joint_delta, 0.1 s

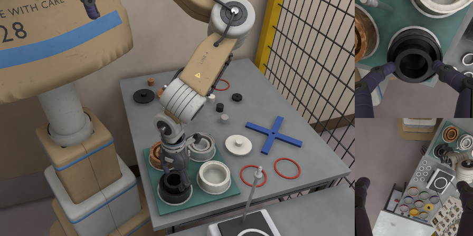R joints 149 -5 -99 83 -84 60 86, 282 -35 586, 0 0 -100, 0 100 0, 126, tips 0 -74 146, 0 74 147. L joints 67 16 -112 90 -62 -22 -19, 303 159 77, 0 0 -100, 100 -3 0, 52, tips 0 34 146, 0 -34 146. Torso joints 684. Base. Camera 660 -111 740, -57 45 -69, 63 78 -1

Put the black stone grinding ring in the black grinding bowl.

L498500499496504499496485t500491498i500513497 B500500500
